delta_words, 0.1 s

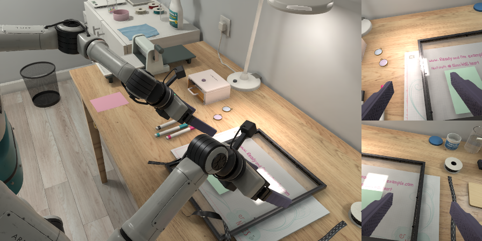R 211 605 539, 62 71 33, 47 0 -88, 110. L 61 605 795, 62 71 34, 48 1 -88, 110. Camera 756, 0 61 80, 100 0 0

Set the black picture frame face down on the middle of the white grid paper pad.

done
